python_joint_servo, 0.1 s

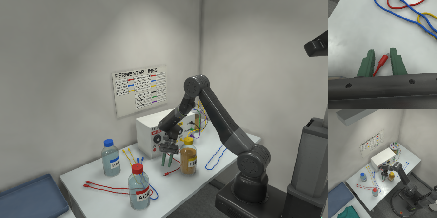R joints -6 52 81 41 71 -135, 501 134 831, -31 59 -74, 88 47 0, 27. Torso joints 430. Base. Camera -233 806 1537, 70 -63 -33, -68 -73 -3
arm.servo_j([-0.101, 0.913, 1.417, 0.715, 1.234, -2.350])
arm.gripper.move(0.027)
torso.move(0.430)
base.move(0.000, 0.000, 0.000)

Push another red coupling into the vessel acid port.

arm.servo_j([-0.099, 0.925, 1.422, 0.725, 1.217, -2.355])
arm.gripper.move(0.034)
